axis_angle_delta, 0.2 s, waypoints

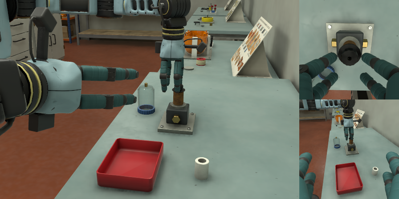R 572 -168 264, -2 97 -24, 100 2 -1, 112, tips 19 -66 131, 19 66 131, -19 66 131, -19 -66 131. L 557 274 124, 0 1 -100, 20 -98 -1, 37, tips 19 27 131, 19 -27 131, -19 -26 131, -19 26 131. Base. Camera 834 -560 410, -36 86 -35, 92 38 0

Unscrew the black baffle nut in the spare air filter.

right position: 0.0 0.0 0.0
left position: 0.1 1.1 0.0; rotation: 0.00 0.01 -1.00 35.0; gripper: 3.8; thumb: 0.0 0.1 0.0; index: 0.0 0.0 0.0; middle: 0.0 0.1 0.0; ring: 0.0 -0.1 0.0
base: 0.0 0.0 0.0
